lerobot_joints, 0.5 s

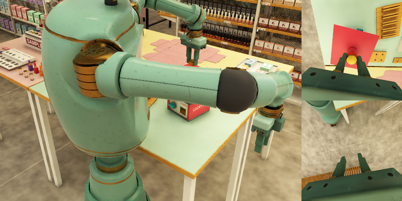R joints 99 24 -114 85 -106 81 -108, 507 -130 223, 0 0 -100, 61 80 0, 37. L joints 94 89 -99 128 115 -100 113, 321 395 267, 1 0 -100, -68 73 0, 31. Torso joints 415. Base. Camera 206 -884 831, -5 85 -52, 100 6 0
{"right_j1.pos": 99.4, "right_j2.pos": 24.0, "right_j3.pos": -114.2, "right_j4.pos": 84.7, "right_j5.pos": -105.9, "right_j6.pos": 81.4, "right_j7.pos": -107.7, "right_grip.pos": 33, "left_j1.pos": 94.0, "left_j2.pos": 88.8, "left_j3.pos": -98.5, "left_j4.pos": 127.7, "left_j5.pos": 115.5, "left_j6.pos": -100.1, "left_j7.pos": 112.9, "left_grip.pos": 28, "t1.pos": 415.0, "forward.pos": 0.0, "left.pos": 0.0, "turn_left.pos": 0.0}

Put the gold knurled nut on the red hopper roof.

{"right_j1.pos": 99.4, "right_j2.pos": 24.0, "right_j3.pos": -114.2, "right_j4.pos": 84.7, "right_j5.pos": -105.9, "right_j6.pos": 81.4, "right_j7.pos": -107.7, "right_grip.pos": 33, "left_j1.pos": 92.8, "left_j2.pos": 88.8, "left_j3.pos": -99.2, "left_j4.pos": 127.7, "left_j5.pos": 113.7, "left_j6.pos": -98.3, "left_j7.pos": 112.5, "left_grip.pos": 19, "t1.pos": 415.0, "forward.pos": 0.0, "left.pos": 0.0, "turn_left.pos": 0.0}
